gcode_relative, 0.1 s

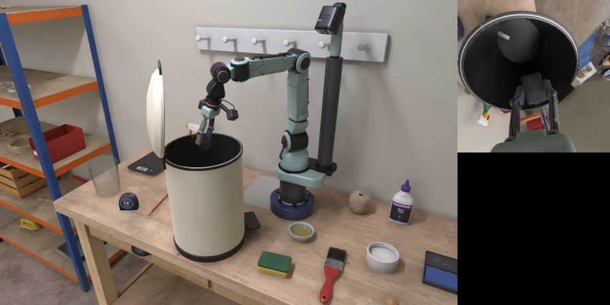R 308 -171 392, 10 -28 -95, 99 -2 11, 34. Camera 1059 379 806, -76 -47 -45, -51 86 -4

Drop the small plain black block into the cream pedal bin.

G91 G1 X-0.7 Y-1.7 Z-1.5 A-0.4 B-0.3 C-0.2 S15.2
